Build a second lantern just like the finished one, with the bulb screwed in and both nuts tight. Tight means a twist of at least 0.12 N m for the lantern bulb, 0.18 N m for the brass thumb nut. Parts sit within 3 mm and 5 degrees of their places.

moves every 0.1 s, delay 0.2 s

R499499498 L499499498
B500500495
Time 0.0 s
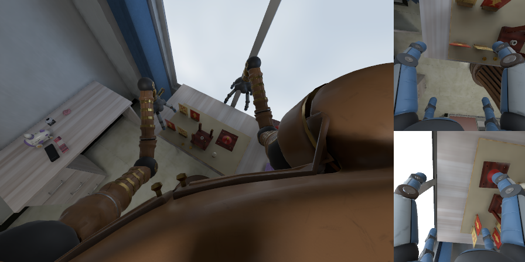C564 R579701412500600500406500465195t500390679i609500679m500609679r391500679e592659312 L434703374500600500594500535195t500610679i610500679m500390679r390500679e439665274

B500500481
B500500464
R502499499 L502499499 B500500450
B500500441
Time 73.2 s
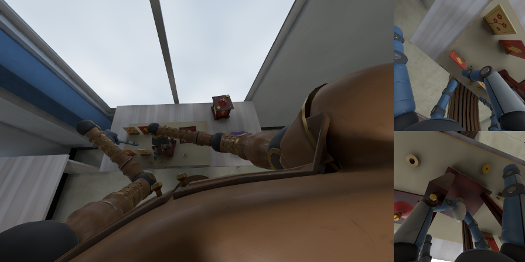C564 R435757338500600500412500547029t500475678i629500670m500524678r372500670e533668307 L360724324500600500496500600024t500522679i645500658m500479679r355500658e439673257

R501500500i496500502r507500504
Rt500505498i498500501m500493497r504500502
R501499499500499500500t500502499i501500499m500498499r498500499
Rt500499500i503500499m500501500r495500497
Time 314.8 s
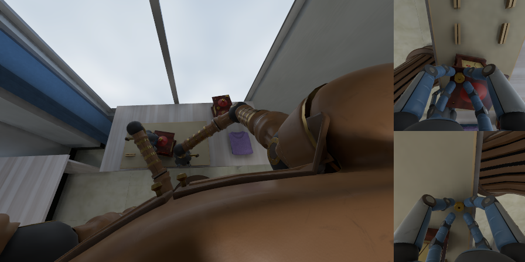C564 R474773310500600500431500427037t500472678i529500679m499528679r472501679e556647342 L419731327500600501424500565035t500528679i528500679m500473678r472500679e472673238

L500500499500460500500
L501499499500458500500
L501499499500457501500e530476528
L500499498499456501500
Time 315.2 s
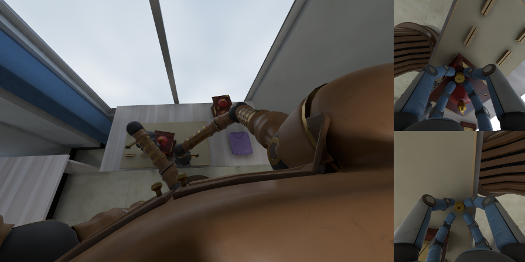C564 R474773310500600500431500427037t500472678i529500679m499528679r472501679e556647341 L419731327501600501400501507036t500528679i528500679m500472678r472500679e488664249

L500499499499456500500
L499500499500457500500e521472531
L499500499500458501500
L499500498500460501500
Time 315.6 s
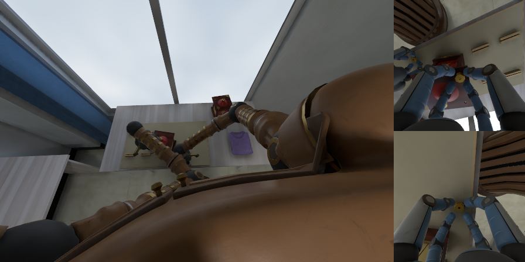C564 R474772310500600500431500427037t500472678i529500679m499528679r472501679e555647341 L418731327501600501418501443036t500528679i528500679m500472678r472500679e500652262

L500499498500463500500
L500499499500466500500
L500501500499472500500e506480522
L500503499499479500500
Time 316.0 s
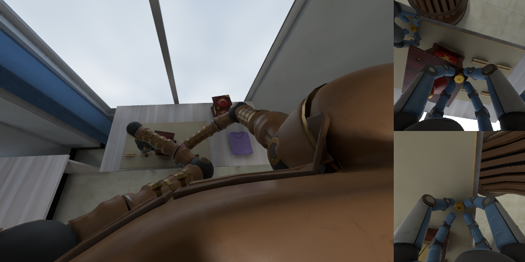C564 R474773309500600500431500427037t500472678i529500679m499528679r472501679e555647341 L418732326501600501459502409036t500528679i528500679m500472678r472500679e505644270

L499502499500488500500
hold
hold
L500500498500500500500t500499500
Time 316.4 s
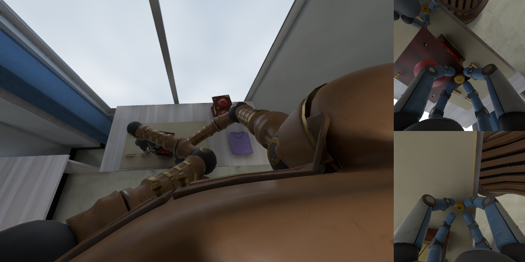C564 R474772309500600500431500427037t500472678i529500679m499528679r472501679e555647341 L418732327501600501491501400036t500528679i528500679m500472678r472500679e506637277

Lt500494500i494500500m500505500r506500500
Lt500488500i489500500m500511500r512500500
Lt500488500i489500500m500511500r503500500
Lt500496499i489500500m500512500r499500498
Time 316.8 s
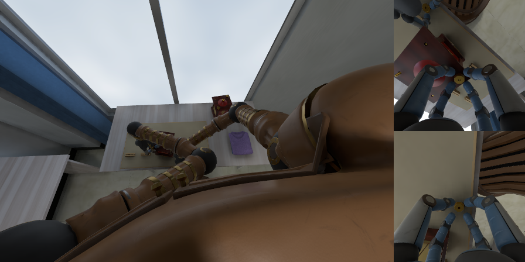C564 R474772309500600500431500427037t500472678i529500679m499528679r472501679e556647341 L418732327501600501492501400034t500526679i527500679m500473679r473500679e507637277

Lt500491494i490500494m500510494r515501492
Lt500484489i480500486m501519486r526500486
Lt500479487i474499480m502526480r531500483
Lt500484490i479499485m502522485r523501487
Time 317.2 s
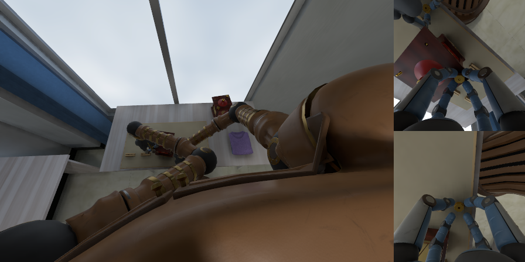C564 R474772310500600500431500427037t500472678i529500679m499528679r472501679e555647341 L418732327501600501491501400021t500521679i519501680m498480680r478500678e506637277

Lt500484490i476499484m502525484r524502486
Lt500483490i475499483m501526483r525502485
Lt500489494i483498490m501518490r517502491
hold
L499499499500501500500r518502491
L499499499500502500500
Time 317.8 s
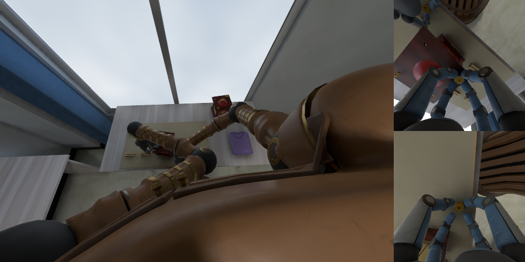C564 R474772309500600500431500427037t500472678i529500679m499528679r472501679e556647341 L418732327500600501491501400020t500519678i519500678m499480678r480499677e507637277

L500499499501503500500
L500499499501503500500
L499499499500504500500m502518490r518501490
L499499499500504500500
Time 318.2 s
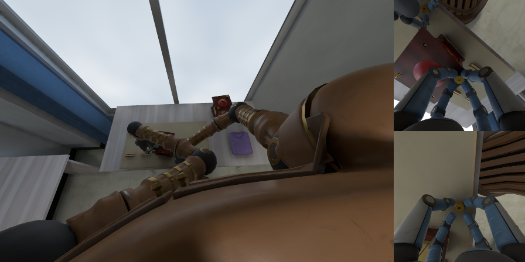C564 R474772309500600500431500427037t500472678i529500679m499528679r472501679e556647341 L418732326500600501489501401020t500520678i520500678m499480678r480500678e507638276

L500499498500503499500
L500499498501503499500
L500499498501503500500i481499489m503519489r520501489
L500499498500503500500t501489494i482499489m504518489r519501489
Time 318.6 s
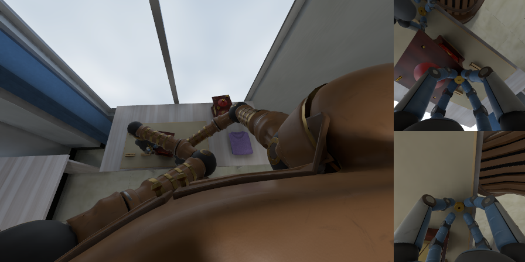C564 R474772309500600500431500427037t500472678i529500679m499528679r472501679e556647341 L418732326500600501483501402020t500519678i520499678m499480678r480500677e506639274

L499499498500504500500
L500499498500504500500t501488493i479499487m504521487r521500487
L500499498500503500500t501486492i476500485m504523485r524500485
L500499499500503499500t501485491i474500483m504525483r526499483
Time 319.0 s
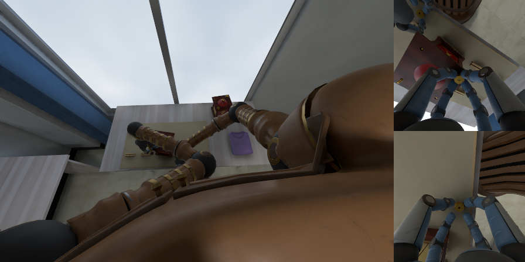C564 R474772309500600500431500427037t500472678i529500679m499528679r472501679e556647341 L418732326500600501477501403020t500519678i520499678m499480678r481501677e506640273

L500499499500503499500t501485492m504525484
L500499499500503500500t501488494i478501487m503521488r522499487
L500499499501504500500t501491496i482501490m503516491r518498490
L500498498501504500500t501491496
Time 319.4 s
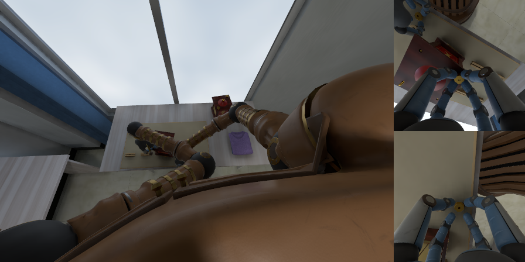C564 R474772309500600500431500427037t500472678i529500679m499528679r472501679e556647341 L418732326500600501473501404019t500519678i520498677m500480677r481501677e506641273

L500499499500503500500t501490494i480502488m504518489r520497488
L500499499500503500500t501488493i478502486m504521487r523497486
L500499499501504500500t501486492i475503484m504523485r525497484e498500502
L500498499501504500500t501485492i474503483m504524485r526496483
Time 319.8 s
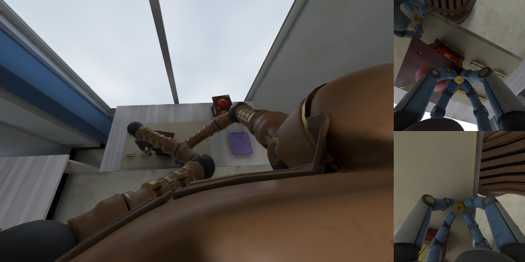C564 R474772309500600500431500427037t500472678i529500679m499528679r472501679e556647341 L418732326500600501468500405019t500519678i520498678m500480677r481501677e505642271

L500498499500504500500t501485492
L500498499500503499500t501485492i474504483
L500498499500503499500t501486492r526495483
Lt501486492
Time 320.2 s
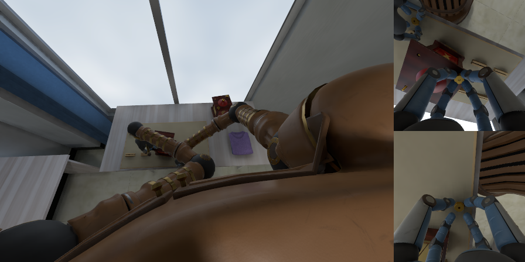C564 R474772309500600500431500427037t500472678i529500679m499528679r472501679e556647341 L418732326500600501463500407018t500519678i519498677m500481677r481502677e505642271

L500499499501502500500t501486492i474505483r526494483
Lt501486492
Lt501486492i473506483
L500499499500502500500t501486492r526493483
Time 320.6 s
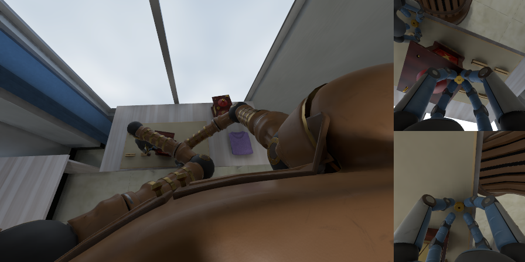C564 R474772309500600500431500427037t500472678i529500679m499528679r472501679e556647341 L418732326500600501460501408018t500519678i519498677m500481677r481502677e505643271

Lt501486492m505524485
Lt501486492
L500499498501502500500t501486492i473507482r526492482
Lt501486492
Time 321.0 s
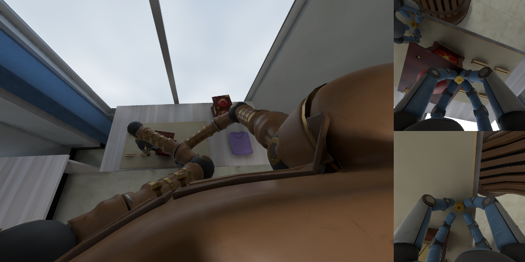C564 R474772309500600500431500427037t500472678i529500679m499528679r472501679e556647341 L418732327500600500459500409018t500519678i519498677m499481677r481502677e505643270

L500499499500502500500t502486492
Lt502486492
L500499499501499500500t502486492m506524485
L500499498501499500500t502486492i473507482
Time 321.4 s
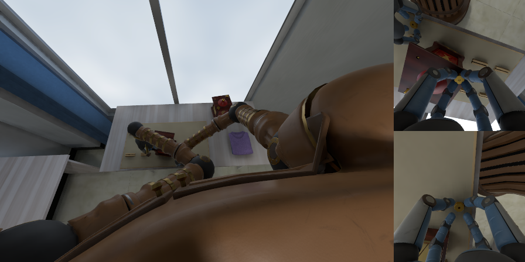C564 R474772309500600500431500427037t500472678i529500679m499528679r472501679e556647341 L418732326500600500458500409018t500519678i519498677m499481677r481501676e505644270

Lt502486492
Lt502486492
Lt502486492
R500500499 Lt502487492
R499501499 Lt502487492
R499502499 Lt502487492
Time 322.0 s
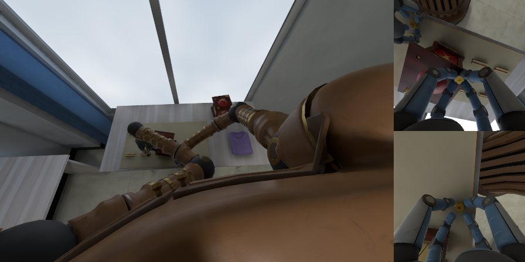C564 R474772309500600500431500427037t500472678i529500679m499528679r472501679e556647341 L418732326500600501459501409018t500518678i519499677m500481677r481500676e505644270

R500503499 Lt502487493
R500503499 Lt502487493m506523485r527493482
R499503499 Lt502487493
R499503499 Lt502487493
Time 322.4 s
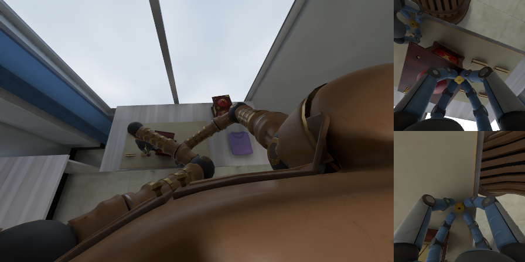C564 R474774309500600500431500427037t500472678i529500679m499528679r472501679e555647341 L419732326500600501459501409018t500519678i519499677m500481677r481500676e505644270

Lt502487493
R500501499 Lt502487493
Lt502487493
Lt502487493
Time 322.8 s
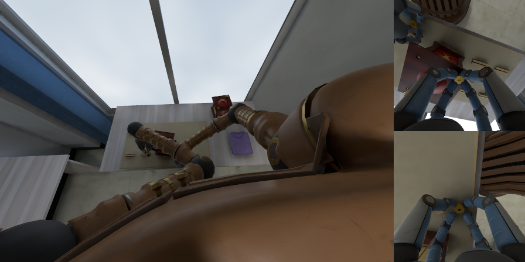C564 R474775309500600500431500428037t500472678i529500679m499528679r472501679e555648340 L419732326500600501459501409018t500519678i519499677m500481677r481499676e505644270

Lt502487493m506523486
R500500499 Lt502487493
Lt502487493r527495482
Lt502487493
Lt502487493
Lt502487493
Rt500505500i494500500m501495500r506499500 Lt501493497i485503492m503512494r514497492
R500500498t500510500i489500500m501489500r511499500 Lt500499500i499500500m500501500r501500500
Rt500511500i487500500m500488500r512500500 Lt500501500i501500500m500499500r499500500
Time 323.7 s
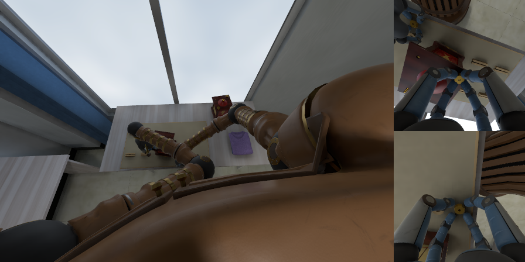C564 R474775310500600500431500427037t500472678i529500679m499528679r472501679e555648340 L419732326500600501459501409018t500519678i519499677m500481677r481499676e505644270

Rt500501500i497500499m500498499r503500499 Lt500502500i502500500m501499500r499500500
Rt500502497i494500495m500494495r506500495 Lt500502499i502501499m501499499r499499499
Rt500507494i488500491m500488491r513500491 L499500499t500503499i503501499m501498499r498499499
Rt500510494i484500490m500484491r516500490 Lt500506500i505501500m500494500r495500500
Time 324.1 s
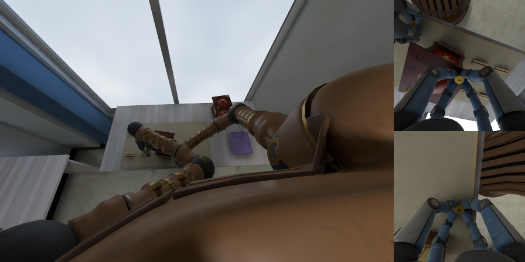C564 R474775310500600500431500427024t500478679i522500680m500522679r479500680e555648340 L418732326500600501459501409023t500521678i521499678m499478678r479500677e505644270

Ri485500492m500486493r515501492 Li505500501m500494501r494500501
Rm500487493 Li504500502m500496502r496501502
hold
Rr514500492 Li502500501r499501501
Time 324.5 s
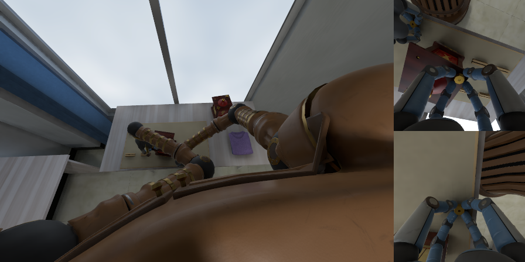C564 R474776309500600500431500427021t500479677i521500677m500520677r480500677e555648340 L418732326500600501458501409034t500527678i525500678m500473678r474499677e505644270

hold
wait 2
L500498499i501501500
L500493499m500499500
L500490499500500499500
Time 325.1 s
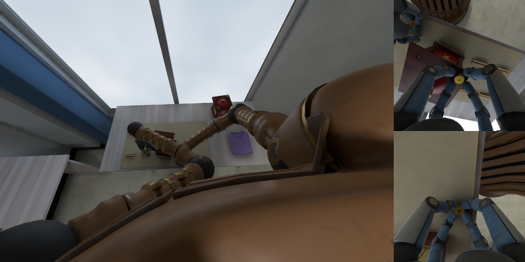C564 R474776309500600500431500427021t500479677i521500677m500520677r480500677e555648340 L418732326500600501458501409035t500527678i527500679m500473679r473500679e505644270

L500489500
L499489500
L499490499
L499491498500501500500
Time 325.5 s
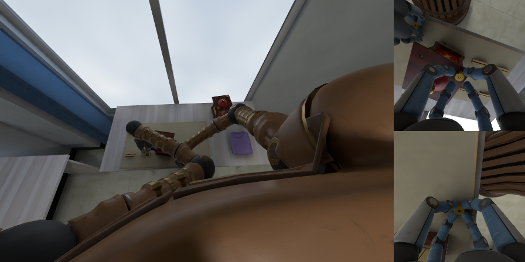C564 R474776309500600500431500427021t500479677i521500677m500520677r480500677e555648340 L419728327500600501458501409036t500527678i528500679m500472679r473500679e505643271

L497491496500503500500
L493491493500506500500
L489492490500510500500
L487493488500513500500
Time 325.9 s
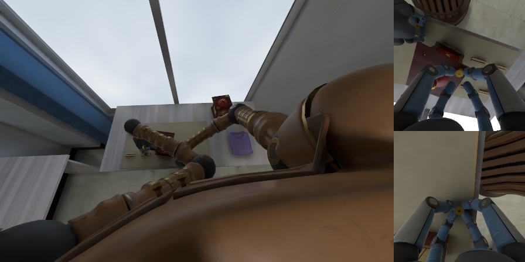C564 R474776309500600500431500427021t500479677i521500677m500520677r480500677e555648340 L418725326500600501456501410036t500527678i528500679m500472679r473500679e506642270

L487494486500514499500e489512495
L486495485500515499500e488513495
L485495485500516500500e486515492
L484495484500516500500e485516490
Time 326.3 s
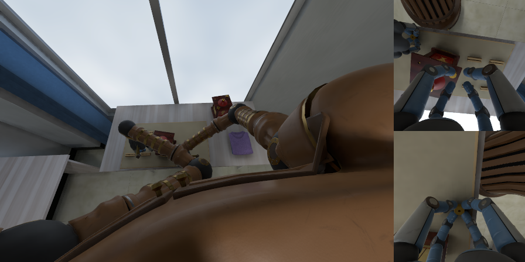C564 R474776309500600500431500427021t500479677i521500677m500520677r480500677e555648340 L412721321501600501439501421036t500527678i528501679m500472679r473500679e501649267

L485497483500516500500e484516489
L484498482500516500500e483516489
L483498482500515500500
L482498482500514500500
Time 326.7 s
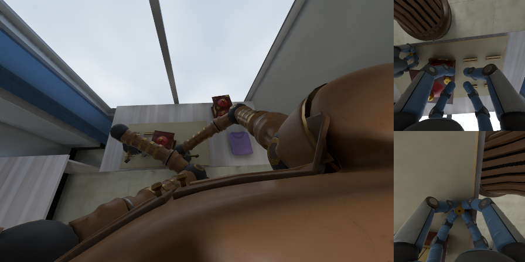C564 R474776309500600500431500427021t500479677i521500677m500520677r480500677e555648340 L407720315501600501423501436036t500527678i528501679m500472679r473500679e497654263

L482497483500514500500
L483496483500515500500
L483497482500515500500
Rt500510495r514499493 L482498481500515500500
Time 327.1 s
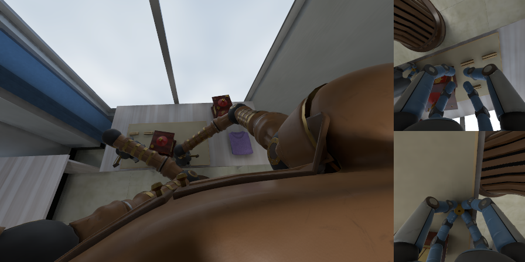C564 R474776310500600500431500427021t500479677i521500678m500520677r480500677e555648340 L399719308500600500410500456036t500527678i528501679m500472679r473500679e489661257

L482500481500515500500
L482500481500515500500
L483500480500515499500
L487500484500511499500
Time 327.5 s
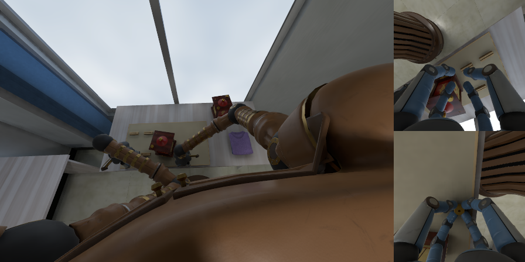C564 R474776310500600500431500427021t500480677i521500677m500520677r480499678e555648340 L391718300500600500402500478036t500527678i528501679m500472679r473500679e481667251

L494500492500505500500
L499499498i500499500
hold
hold
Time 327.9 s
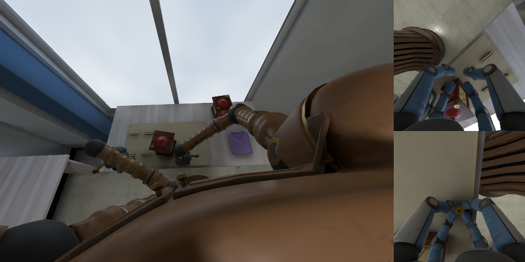C564 R474776310500600500431500427021t500480677i521500677m500520677r480499678e555648340 L386718295501600500400501495036t500527678i528501679m500472679r473500679e476670247

hold
R500498499
R500495499
R500493499
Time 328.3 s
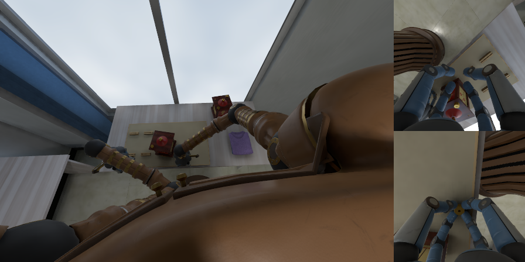C564 R474776310500600500431500427021t500480677i521500677m500520677r480499678e555648340 L386718294500600500400500494036t500527678i528500679m500472679r473500679e475670246

R500491500
R500490500i486499493
R500489501
R500488500500499500500
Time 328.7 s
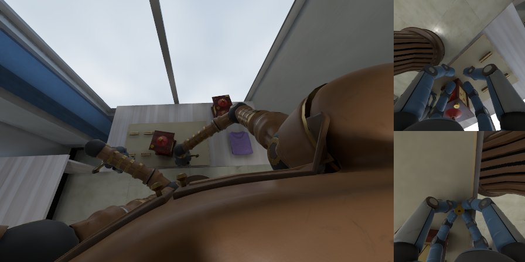C564 R474772310500600500431500427021t500480677i521500677m500520677r480499678e556647342 L386718295500600500400500494036t500527678i528500679m500472679r473500679e476670247

R500487499500497500500
R500485500500494500500
R500482502500491500500
R500479502500488500500
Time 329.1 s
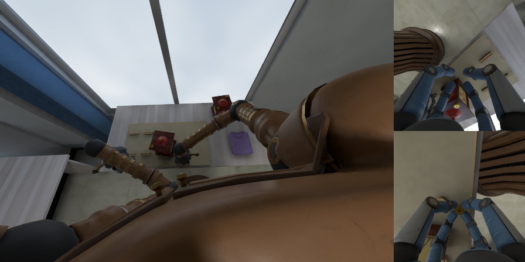C564 R474768310500600500433500426021t500479677i521500678m500520677r480499678e557645344 L386718294500600500400500494036t500527678i528500679m500472679r473500679e476670247

R501477501500486499500
R501475501500484499500
R501475501500483500500
R502476501500483500500
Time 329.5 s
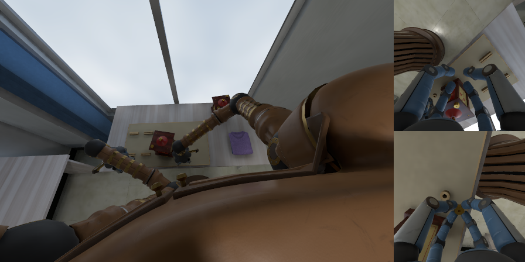C564 R474758311500600500449500414021t500479677i521500678m500520677r480499678e554635352 L386718294500600500400500494036t500527678i528500679m500472679r473500679e476670246

R502477502500483500500
R502478503499482499500
R502478504499482499500t500510494m500488494r514500493
R502479504500483500500
